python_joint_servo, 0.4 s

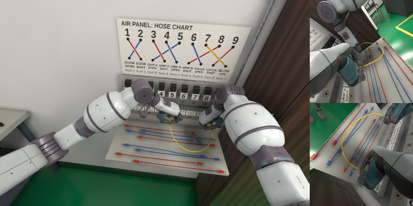R joints 86 22 -65 58 72 -82 -81, 898 -150 125, 36 -38 -85, -22 85 -47, 0, tips 25 46 132, 28 73 135, 9 55 78. L joints 60 27 -36 96 56 -73 -22, 776 56 168, 22 -1 -98, -50 86 -12, 0, tips 25 -44 133, 27 -72 135, 9 -56 79. Torso joints 537. Base. Camera 276 -102 708, 70 35 -63, 48 -88 4
right.servo_j([1.503, 0.378, -1.141, 1.011, 1.258, -1.423, -1.417])
right.gripper.move(0.000)
right.move_thumb(0.025, 0.046, 0.132)
right.move_index(0.028, 0.073, 0.135)
right.move_middle(0.009, 0.055, 0.078)
left.servo_j([1.048, 0.465, -0.627, 1.681, 0.972, -1.280, -0.387])
left.gripper.move(0.000)
left.move_thumb(0.025, -0.044, 0.133)
left.move_index(0.027, -0.072, 0.135)
left.move_middle(0.009, -0.056, 0.079)
torso.move(0.537)
base.move(0.000, 0.000, 0.000)

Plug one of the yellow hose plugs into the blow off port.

right.servo_j([1.551, 0.211, -1.137, 0.636, 1.253, -1.376, -1.599])
right.move_thumb(0.025, 0.052, 0.129)
right.move_index(0.029, 0.065, 0.131)
right.move_middle(0.009, 0.056, 0.078)
left.servo_j([1.067, 0.452, -0.627, 1.635, 0.979, -1.269, -0.412])
left.move_thumb(0.025, -0.047, 0.132)
left.move_index(0.028, -0.067, 0.132)
